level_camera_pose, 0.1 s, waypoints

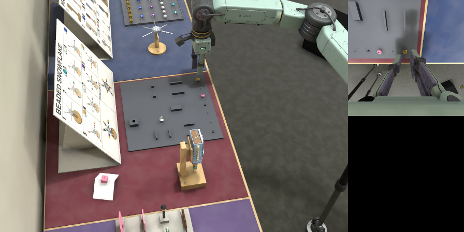R 83 1042 1140, -1 100 0, -17 0 99, 22. Base. Camera 1110, 0 75 66, 100 0 0
R521760535499600500483500599022 B500500500

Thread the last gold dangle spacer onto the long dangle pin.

R521766534
